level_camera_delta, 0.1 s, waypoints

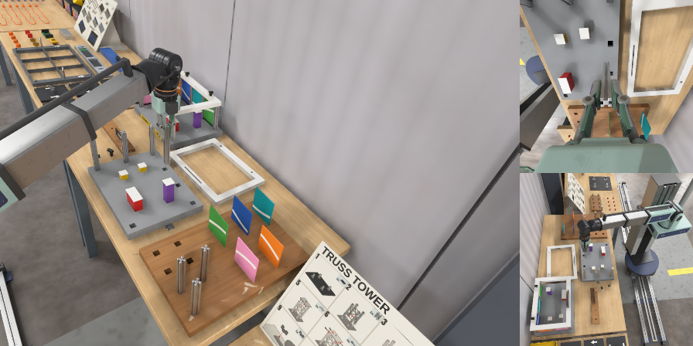R -207 620 944, -1 100 -1, 79 1 62, 15. Base. Camera 805, 9 61 78, 99 -15 0

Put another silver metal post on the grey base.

R484542540501499500493 B500500500
